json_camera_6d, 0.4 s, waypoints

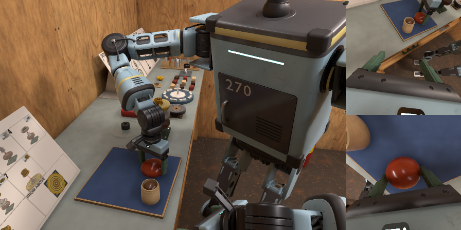R -73 189 903, -1 87 49, -83 -28 48, 87. L 60 243 560, -43 32 85, 81 -28 51, 95. Base. Camera 638, 1 -87 -49
{"right": {"position": [-0.073, 0.189, 0.903], "rotation": [-0.554, 0.403, -0.728, -0.832, -0.276, 0.480], "gripper": 0.087}, "left": {"position": [0.060, 0.243, 0.560], "rotation": [-0.404, -0.904, 0.136, 0.809, -0.284, 0.515], "gripper": 0.095}, "base": [0.000, 0.000, 0.000]}

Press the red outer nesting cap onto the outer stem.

{"right": {"position": [-0.073, 0.136, 0.848], "rotation": [-0.555, 0.404, -0.728, -0.832, -0.277, 0.481], "gripper": 0.078}, "left": {"position": [0.061, 0.243, 0.560], "rotation": [-0.404, -0.905, 0.137, 0.809, -0.283, 0.515], "gripper": 0.095}, "base": [0.000, 0.000, 0.000]}
